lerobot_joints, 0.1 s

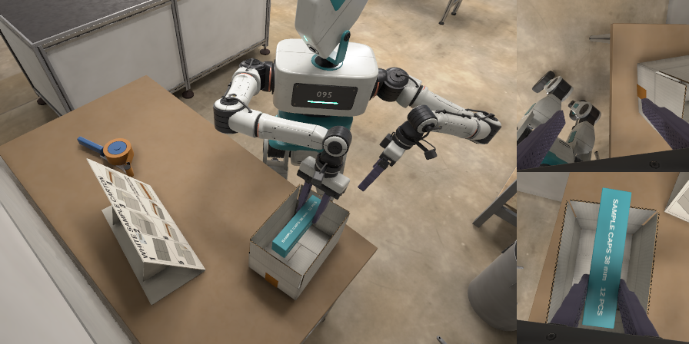R joints 105 11 -88 83 -90 100 105, 508 -39 1015, 20 -14 -97, -57 -82 0, 44. L joints 74 62 -53 134 103 -94 -51, 325 177 982, 5 -29 -96, 83 -52 20, 126. Torso joints 326. Base. Camera 1043 -171 1853, -63 -2 -78, -7 100 3
{"right_j1.pos": 104.5, "right_j2.pos": 10.9, "right_j3.pos": -88.3, "right_j4.pos": 82.6, "right_j5.pos": -90.3, "right_j6.pos": 100.3, "right_j7.pos": 105.3, "right_grip.pos": 34, "left_j1.pos": 73.6, "left_j2.pos": 62.3, "left_j3.pos": -52.9, "left_j4.pos": 134.5, "left_j5.pos": 102.9, "left_j6.pos": -94.5, "left_j7.pos": -51.3, "left_grip.pos": 99, "t1.pos": 326.2, "forward.pos": 0.0, "left.pos": 0.0, "turn_left.pos": 0.0}

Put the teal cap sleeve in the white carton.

{"right_j1.pos": 101.2, "right_j2.pos": 11.3, "right_j3.pos": -90.4, "right_j4.pos": 86.2, "right_j5.pos": -92.8, "right_j6.pos": 97.5, "right_j7.pos": 108.5, "right_grip.pos": 31, "left_j1.pos": 73.6, "left_j2.pos": 62.4, "left_j3.pos": -52.9, "left_j4.pos": 134.5, "left_j5.pos": 103.0, "left_j6.pos": -94.5, "left_j7.pos": -51.4, "left_grip.pos": 99, "t1.pos": 326.2, "forward.pos": 0.0, "left.pos": 0.0, "turn_left.pos": 0.0}
